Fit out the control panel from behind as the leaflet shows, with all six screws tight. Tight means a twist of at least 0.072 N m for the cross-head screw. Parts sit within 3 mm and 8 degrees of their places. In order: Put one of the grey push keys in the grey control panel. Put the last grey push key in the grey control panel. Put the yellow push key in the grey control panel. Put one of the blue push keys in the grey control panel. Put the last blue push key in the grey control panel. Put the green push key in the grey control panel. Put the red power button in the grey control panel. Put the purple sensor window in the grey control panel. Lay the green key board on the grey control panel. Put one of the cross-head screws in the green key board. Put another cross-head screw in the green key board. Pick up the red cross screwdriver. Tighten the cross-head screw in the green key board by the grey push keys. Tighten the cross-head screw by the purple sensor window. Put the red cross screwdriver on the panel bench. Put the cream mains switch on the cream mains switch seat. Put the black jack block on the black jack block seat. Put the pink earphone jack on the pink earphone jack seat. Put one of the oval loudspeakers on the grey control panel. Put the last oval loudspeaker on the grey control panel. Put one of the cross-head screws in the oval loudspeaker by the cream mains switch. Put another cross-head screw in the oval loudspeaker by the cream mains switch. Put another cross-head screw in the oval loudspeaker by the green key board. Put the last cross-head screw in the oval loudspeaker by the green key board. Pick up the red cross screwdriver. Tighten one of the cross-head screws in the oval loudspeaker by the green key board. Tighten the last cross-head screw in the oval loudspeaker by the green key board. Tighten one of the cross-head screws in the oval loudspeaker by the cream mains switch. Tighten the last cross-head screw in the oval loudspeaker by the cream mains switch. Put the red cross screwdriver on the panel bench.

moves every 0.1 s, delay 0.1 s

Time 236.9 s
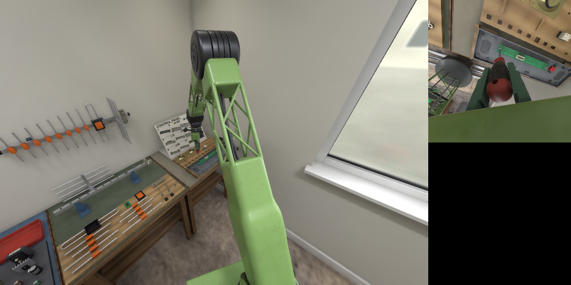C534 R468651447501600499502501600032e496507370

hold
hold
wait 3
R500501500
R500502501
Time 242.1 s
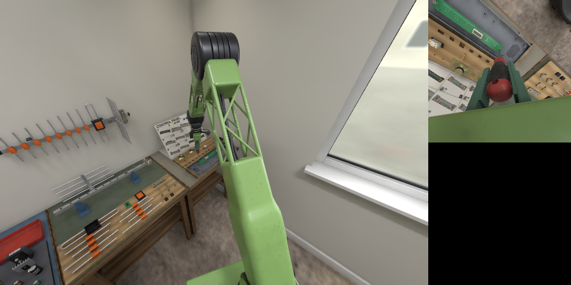C534 R468652448500600500507500400032e496508371

R500500500500514500500
R500499500500502500500
R500499500500497500500
R500499500500496500500
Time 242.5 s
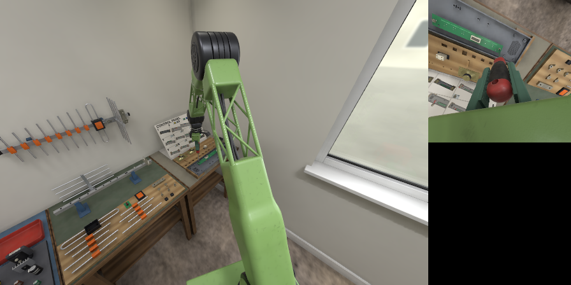C534 R468652448500600500497500400032e496508371

R500499500500497500500
R500498500
R500497500
hold
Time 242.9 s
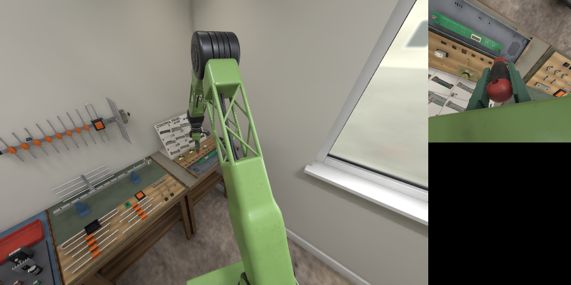C534 R468652448500600499500499400032e496507370

R500499500
hold
hold
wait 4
R500499500500492500500
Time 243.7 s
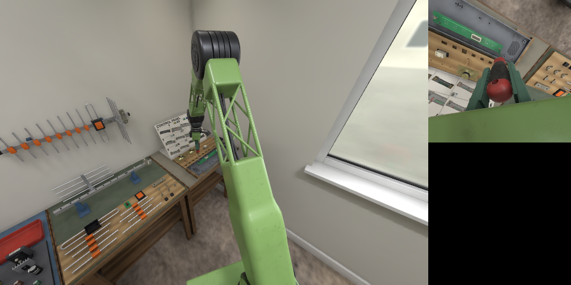C534 R468651448500600499500499400032e496507370

R500499500500476500500
R500500500500465500500
R499500500500461500500
R499500499500461500500
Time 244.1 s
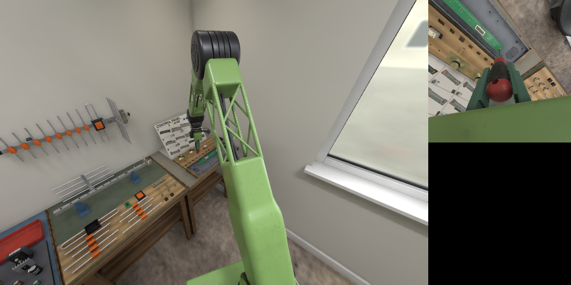C534 R468651448500600499538500408032e496507370

R500499499500461500500
R502500500500461501500
R501500500500461501500
R500500500500461500500
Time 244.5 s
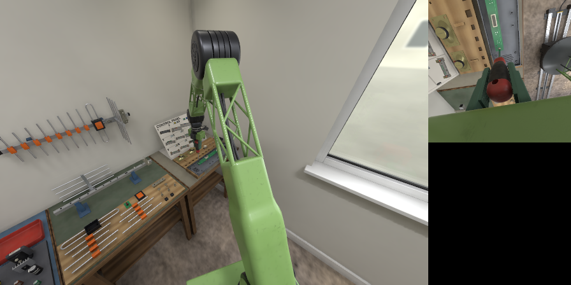C534 R468651447499600499588500452032e496507370

R500500500500461500500
R500500500500460500500
R500500500500460500500
R500500500500461500500
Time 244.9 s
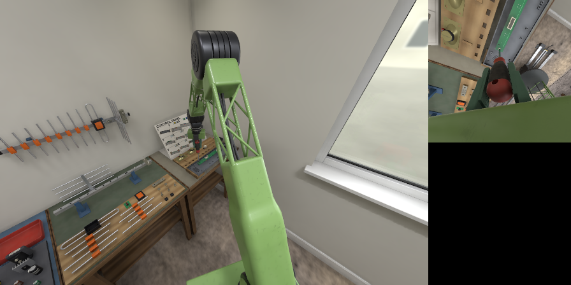C534 R468651447500600499600500504032e496507370

R500500500500461500500
R500499500500461500500
R500499500500461500500
R500500500500461500500
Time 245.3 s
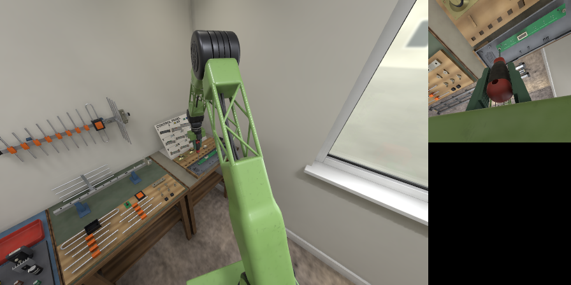C534 R468651447500600499575500566032e496507370

R500500500500460500500
R500500500500460500500
R500500500500461500500
R500500500500461500500
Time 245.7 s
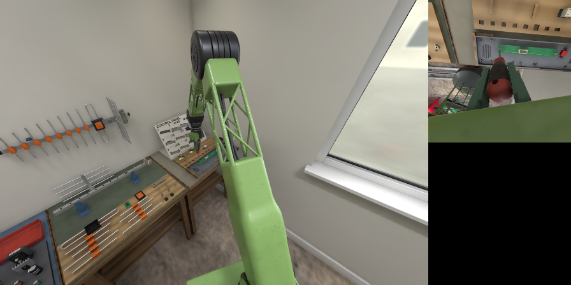C534 R468651447501600499523500597032e496507370

R500499500500468500500
R500499500500484500500
R500500500
hold
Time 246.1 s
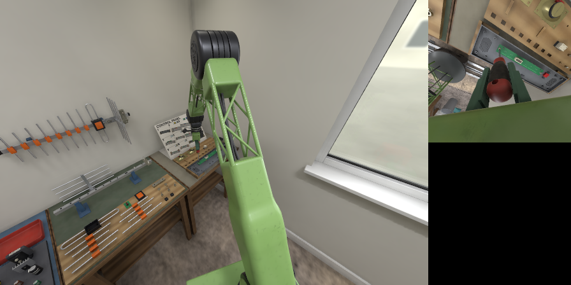C534 R468651447501600500493501600032e496507370

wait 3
R500501500
R500502500
R500502500
R500502500
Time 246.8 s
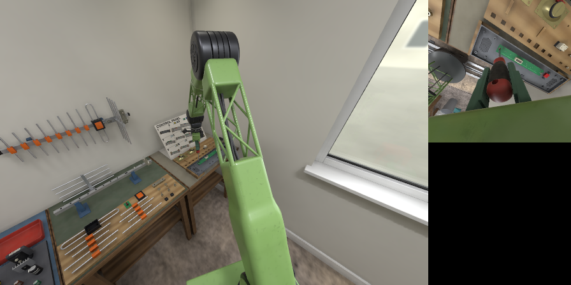C534 R468652447501600500494500600032e495507370

R500502500
R500502500
R500503500
hold
R500502500
hold
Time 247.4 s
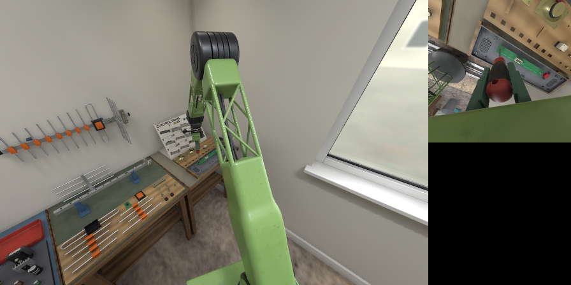C534 R468652448501600500494500600032e495508371

hold
hold
R500503500
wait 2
R501504500500505500500
R501504500500515500500
R501503500500523500500
R499503500500526499500
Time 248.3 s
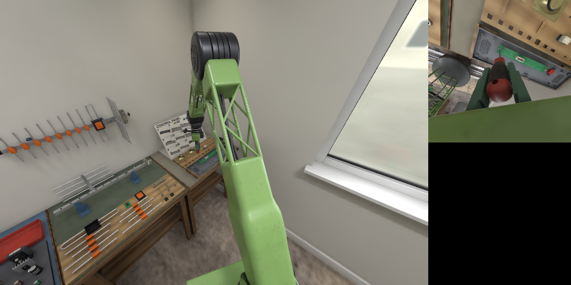C534 R468652448500600500509500600032e496508371

R499503499500526499500
R500504499500526500500
R501504499500527501500
R500503501499527500500
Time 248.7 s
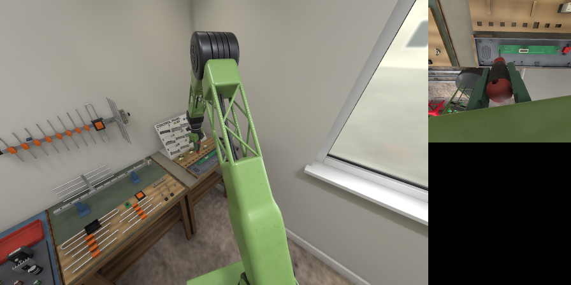C534 R468653447500600500552500586032e495508371

R499504501499526499500
R500504500500526500500
R500504500500526500500
R500503500500526500500
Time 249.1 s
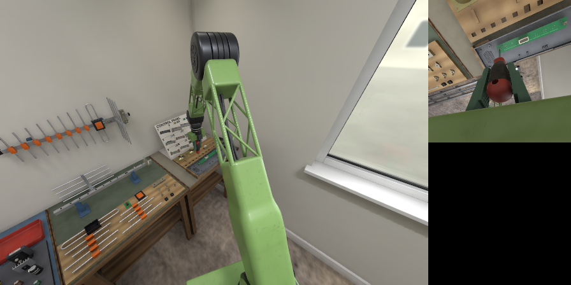C534 R468653448500600499578500563032e495508371

R500504500500527500500
R500504500500527500500
R500503500500526500500
R500504500500526500500
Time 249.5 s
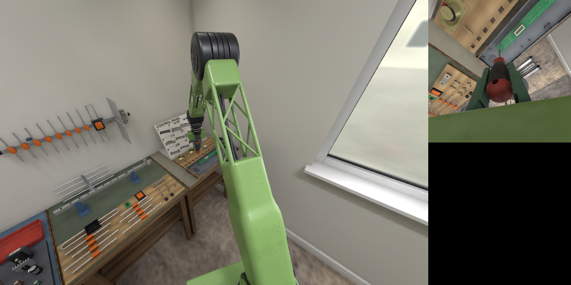C534 R468653448500600499597500522032e496508371

R500504500500526500500
R500504500500526500500
R500503500500527500500
R500503500500527500500
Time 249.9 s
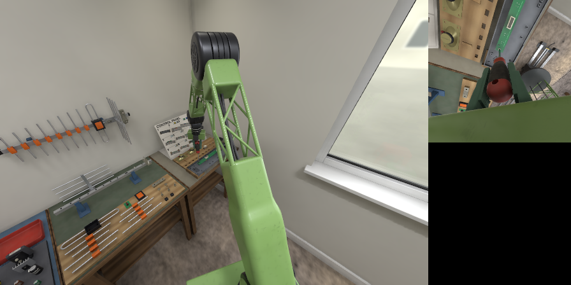C534 R468653448500600499599500488032e496508371

R500504500500526500500
R500504500500526500500
R499504500500526499500
R499504500500526499500
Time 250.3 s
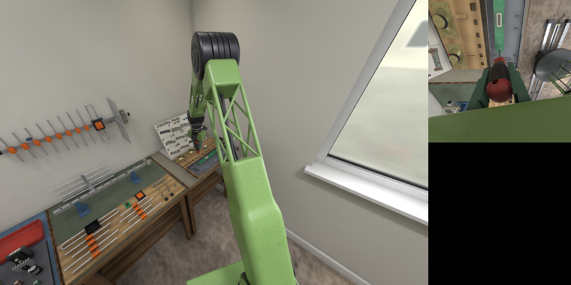C534 R468653448499600499586500450032e496508371

R500503500500526500500
R501504500500527501500
R500504500500527500500
R499504500500526499500
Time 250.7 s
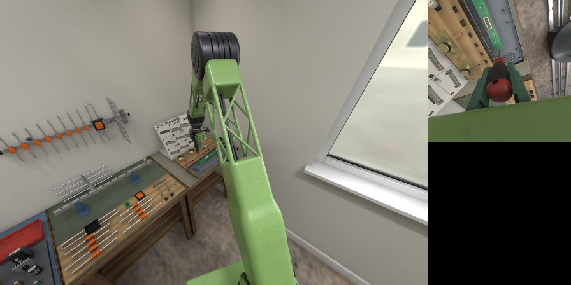C534 R468653448499600499556500417032e496508371

R500504500500523500500
R500503500500516500500
R500500500500495500500
R500500500
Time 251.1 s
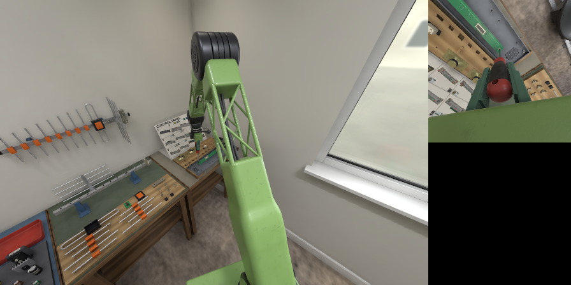C534 R468652447500600500542500409032e496508371

hold
hold
hold
R500496500
R501492501
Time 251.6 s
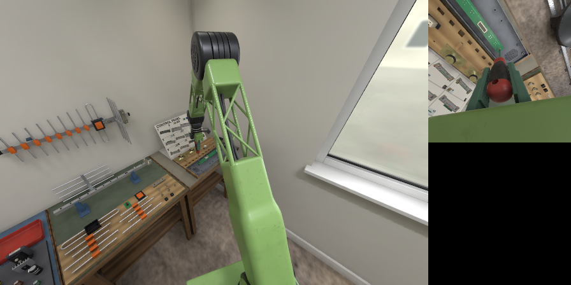C534 R468652447500600500544500410032e496507370

R503486504500499499500
R507483509500497499500
R516488518500494500500
R523496527500492500500
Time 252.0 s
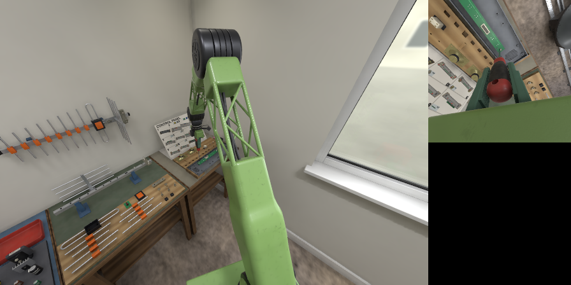C534 R470646451500600500547500412032e499506370

R527501533500491500500
R528500532501490500500
R529499531501490500500
R528500533500491500500
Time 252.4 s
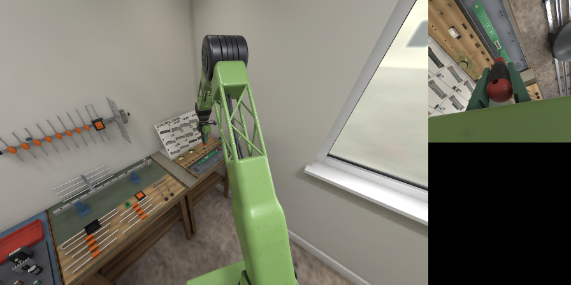C534 R483646464500600500560500420032e506511378

R528501533500491500500
R528501532501490500500
R525500531501490499500
R524501529501491499500
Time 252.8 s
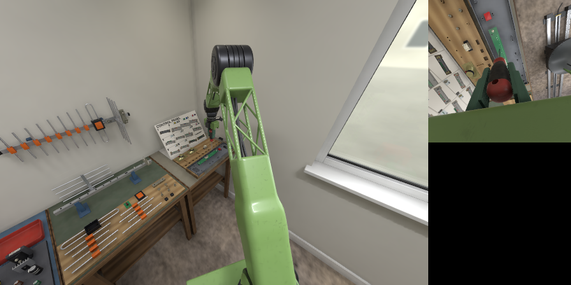C534 R495646479500600500571500430032e512517386

R516505520
R509506510500498500500
R503507505
R503508504
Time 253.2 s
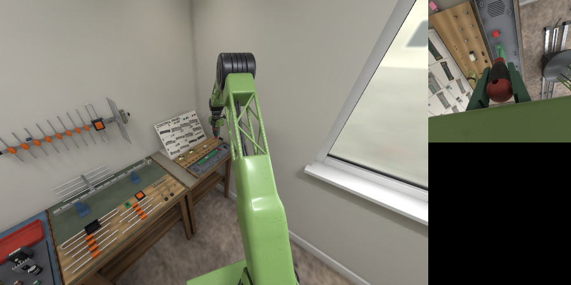C534 R501648486501600500576500435032e515522391

R502504502
hold
hold
hold
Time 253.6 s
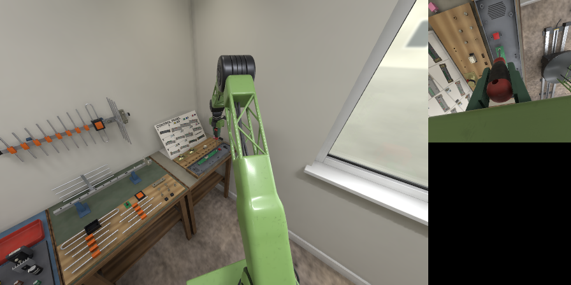C534 R502650487501600500576500435032e515522391

hold
hold
hold
hold
hold
hold
hold
R499499500
hold
R500499500
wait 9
R500501500
hold
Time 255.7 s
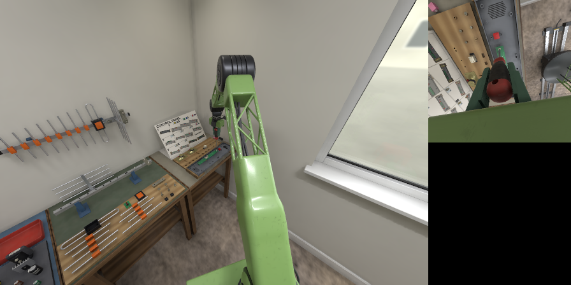C534 R502649487501600500576500435032e515522391

R500501500
R500501500
R500502500
hold
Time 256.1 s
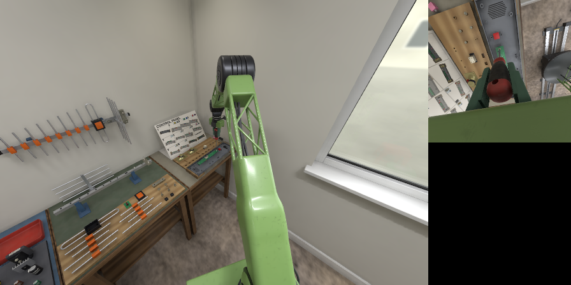C534 R502650487501600500576500435032e515523392

R500501500
R500501500
R500502500
hold
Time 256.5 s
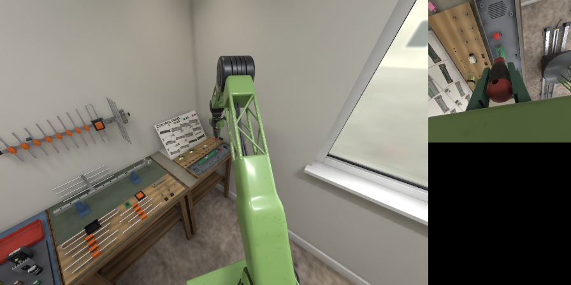C534 R502651487501600500576500435032e515523392

R500502500
hold
R500502500
hold
